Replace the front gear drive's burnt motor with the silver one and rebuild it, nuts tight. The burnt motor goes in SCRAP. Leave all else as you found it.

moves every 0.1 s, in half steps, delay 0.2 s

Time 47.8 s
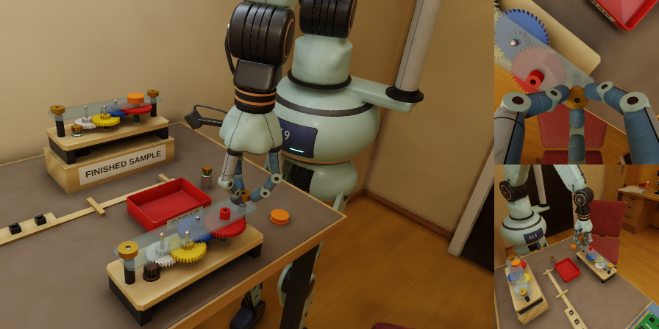C529 R505589383500600500561500579019t500483646i517508647m486509645e524460438

R500498500t500508497i489492494
R500488500t500509496i487492493m509496496
R500476506500508500500t500508496i488493494m508496496
R503474521500536500500t500507497i490493495m506497498
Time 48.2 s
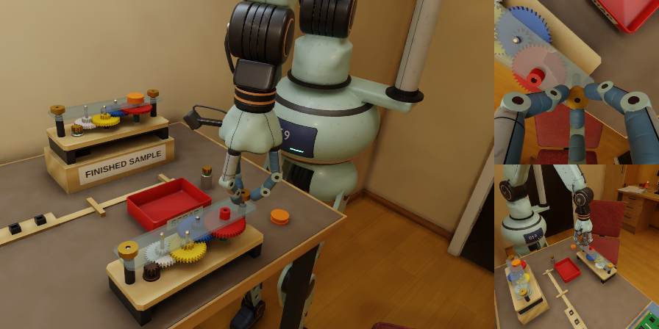C529 R505588384500600500559500581020t500482646i517508646m486509645e524460438

R506478536500566500500
R508490549500584500500t500508497i489493494m507497497
R507502553500590500500t500509496i488492493m509496495
R509514555502594501500t500510496i486491493m510495495
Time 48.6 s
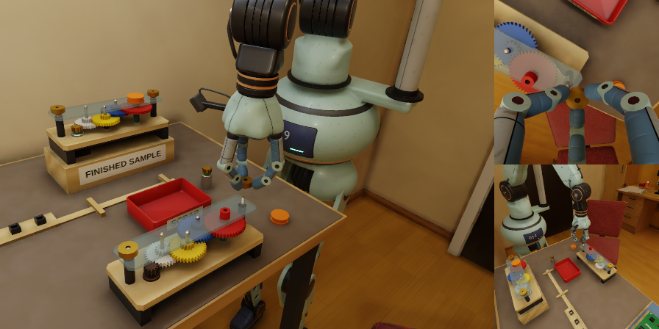C529 R506584388500600500578500562020t500482646i517509646m485509646e525455443

R510522553502594501500t500510495i486491492
R508532552500594500500m510495495
R509538555500596500500
R509540555500594500500
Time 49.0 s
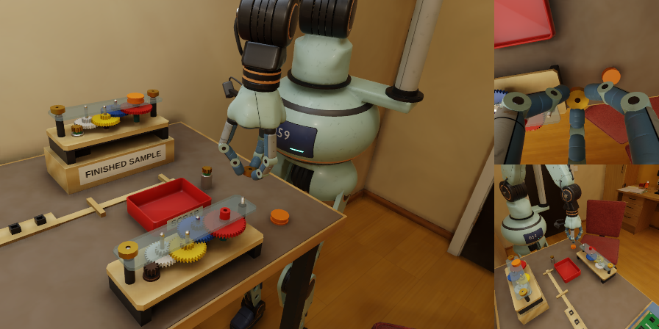C529 R508586399499600500600501499020t500483646i517509646m486509645e526452447

R509540555500594500500
R507542553500594500500
R507542553502594501500
R509542555502596501500
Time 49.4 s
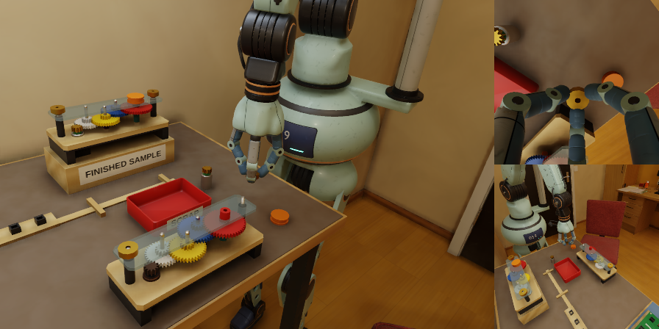C529 R509595411500600500575500433019t500483646i517509646m486509645e524453447

R510542550500590500500
R507544541500570500500
R502546528500548500500
R500536513500526500500
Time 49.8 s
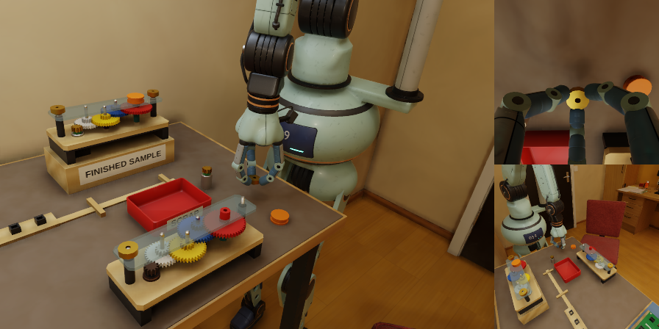C529 R511604423500600500514500401019t500483646i517509646m486509645e520457443

R499522504
R500510500t501508497i488492494m507495497
Rt501507498i490494495m505497498
Rt501507497i489493494
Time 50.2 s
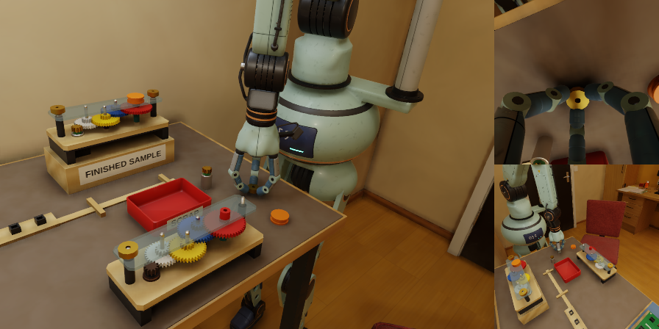C529 R512612427500600500491500400019t500483646i517509646m486509645e516463439

Rt501507497
Rt501505498i492495496m504498498
Rt500502499i497498499m502499499
Rt500499500i501501500m499501500
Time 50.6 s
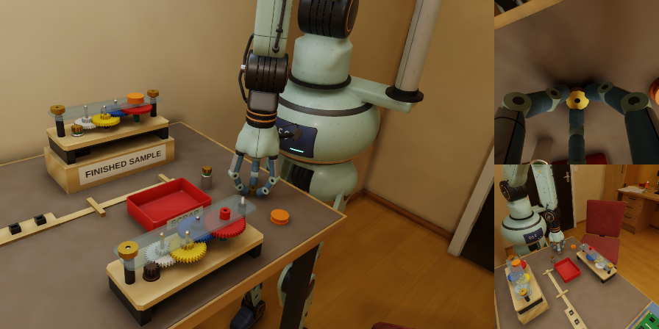C529 R512612427500600500491500400020t500483646i516509646m485509646e516463438

Rt500497500i503501500m498502500
R500498500t500495500i505502500m496503500
R500484500t500493500i505503500m495503500
R498464496500506500500t500496500i503502500
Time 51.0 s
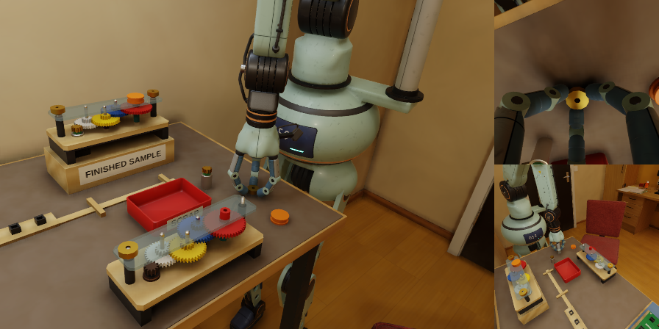C529 R512612427500600500491500400024t500481647i518510646m483510646e516463438

R488442477500530500500i501501500
R476428454500558500500
R465422436500578500500
R459426428500586500500
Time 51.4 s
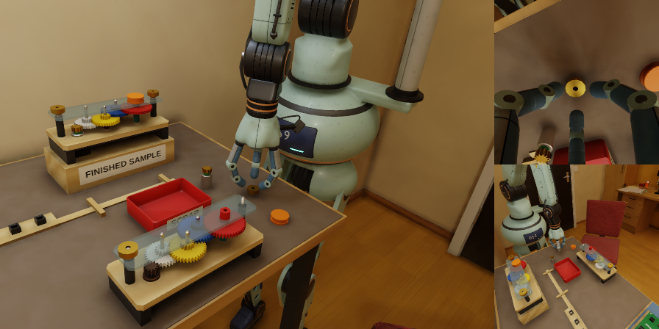C529 R510605424500600500482500402034t500475647i522512646m479512646e519457443

R456432423500594500500
R457444421500596500500
R455464420502598501500
R452484417500600503500
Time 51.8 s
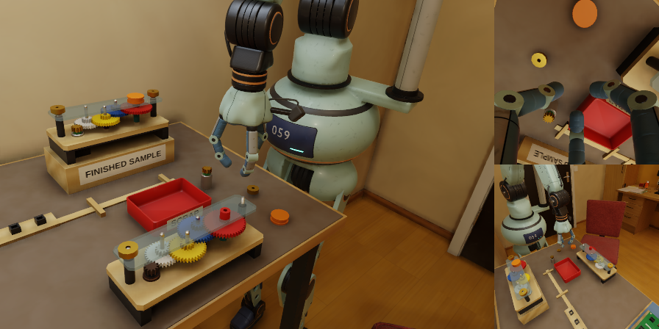C529 R502588409500600500427500432034t500475647i522512646m478513646e522451450

R452496417499600502500
R454498419499600502500
R455500417499600502500
R454500416499602502500
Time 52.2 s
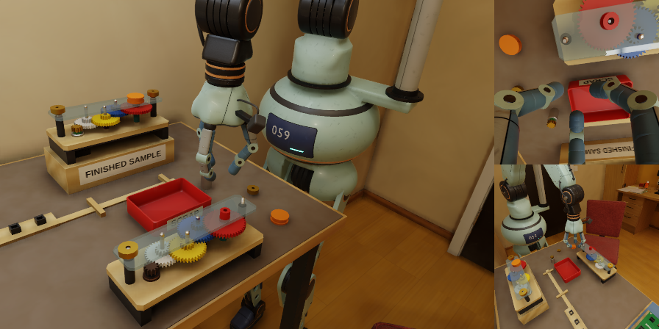C529 R492583392500600501400500500034t500475647i522512646m478513646e519456444

R452500417499602502500
R454500419499600502500
R455500420497600503500
R455500420497600503500
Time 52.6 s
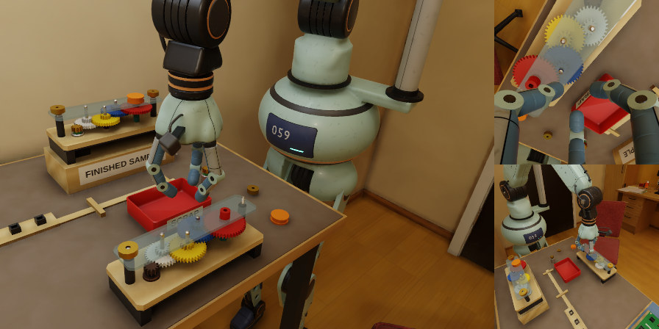C529 R482583374501600501428500569034t500475647i522512646m478513646e514468435

R454500419499598502500
R457502424499592502500
R469510444499568502500
R480514468499542502500
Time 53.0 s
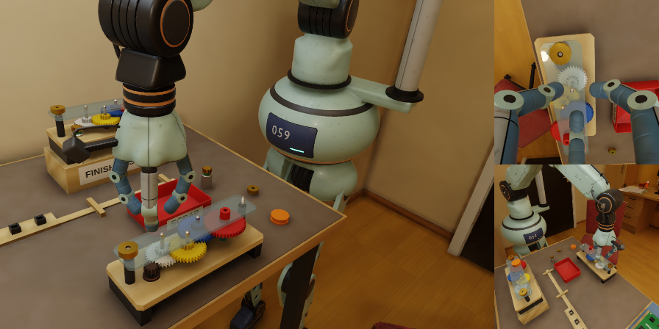C529 R472583356500600501494500600034t500475647i522512646m478513646e509483426

R492508485499520502500
R497502495
hold
hold
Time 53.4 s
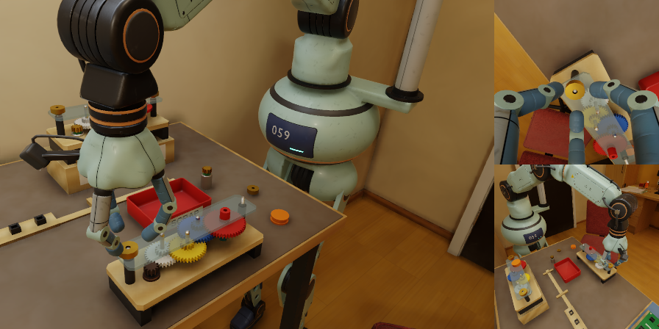C529 R468585348500600500530500596034t500475647i522512646m478513646e506495421

R500510500
R503520500
R503524500
R500520500
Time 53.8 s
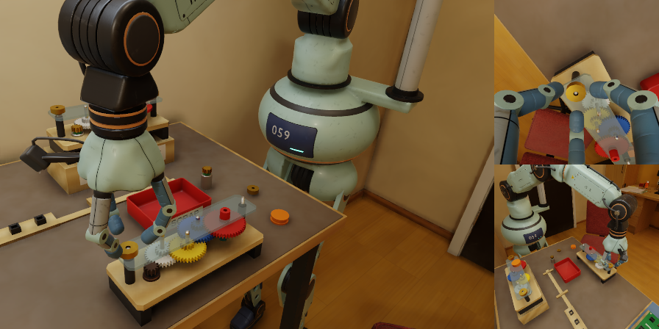C529 R468587348500600500530500596034t500475647i522512646m478513646e506495421

R500512500
hold
R500500500
hold
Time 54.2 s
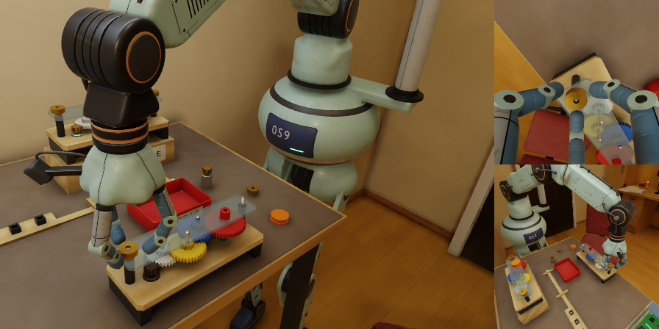C529 R468590348500600500530500596034t500475647i522512646m478513646e506497420

Rt500505500i496498500m503498500
hold
R500500500500498500500t500505500i496498500
Rt500505500i496498500m503498500
Rt500505500i496498500m503498501
Rt500500499i496498500m503498501
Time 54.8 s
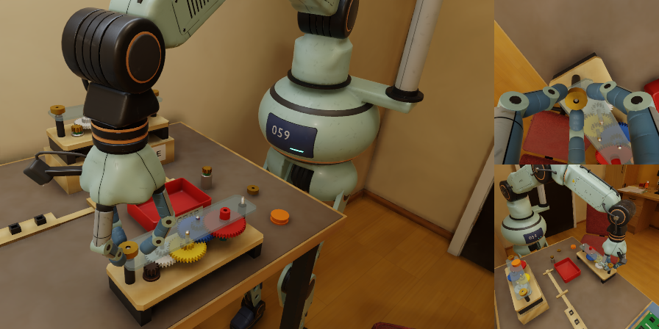C529 R468590348500600500529500596026t500480647i518510646m481511646e506497420

R500500500500494500500t500499499i500500499m504498500
R500500500500472500500t500503499i498499499m502499499
R500500500500446500500t500509497i492495496m507496496
R500500500500418500500t500513496i487492494m512494494
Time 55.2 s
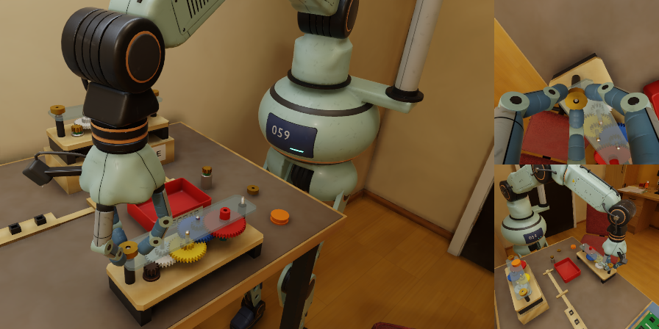C529 R468590348500600500524500597023t500480647i517510647m483509647e506497420

R500500500501396498500t500512495m513493493
R500500500501386498500t500513494i487491493m514493492
R500500503500386500500t500514494i486491492m516491491
R500500503500386500500i485490492m517491491
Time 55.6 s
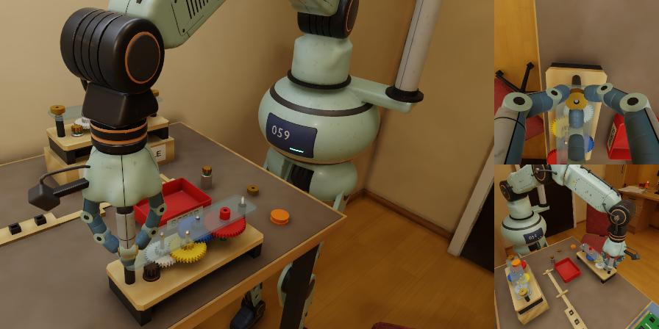C529 R468590347500600500459500591020t500483647i515509646m484509646e506498420

R499500502501384498500t500514493m516491491
R499500502501386498500
R499500502500386500500
R499498502500386500500
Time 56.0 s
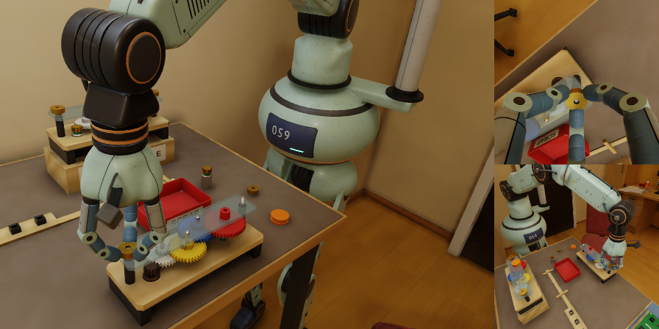C529 R468590347500600500404500528019t500483647i515508646m484509646e506498420

R499498502501384498500
R499500502501386498500
R497500500500384500500
R497498500500384500500
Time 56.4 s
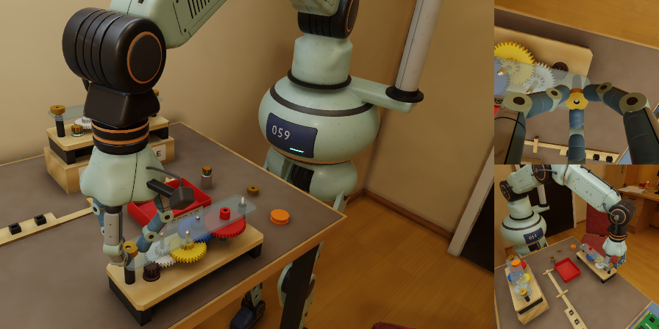C529 R468590347500600500416500445019t500483647i515508646m484509646e506498420

R497498500501382498500
R497500500501384498500
R497500500500384500500
R497498500500384500500
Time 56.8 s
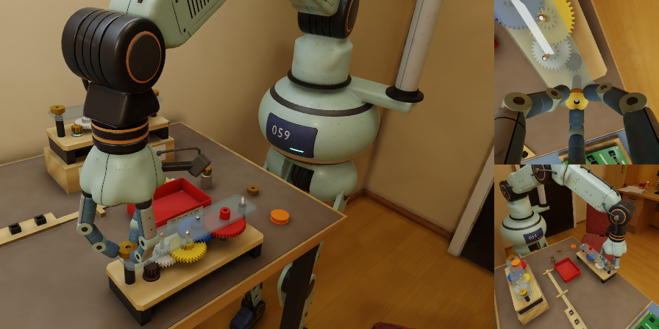C529 R468590348500600500488500401019t500483647i515508646m484509646e506498420

R498498499500382500500i484492491m515490491
R498500499500382500500
R498500499500384500500
R498498499500384500500
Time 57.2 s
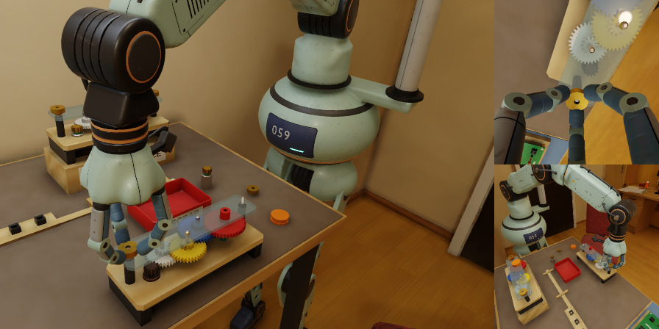C529 R468590348500600500568500427019t500483646i515509646m484509646e506498420

R498498499500384500500
R498500499500384500500
R501500498501384498500
R501498498501384498500
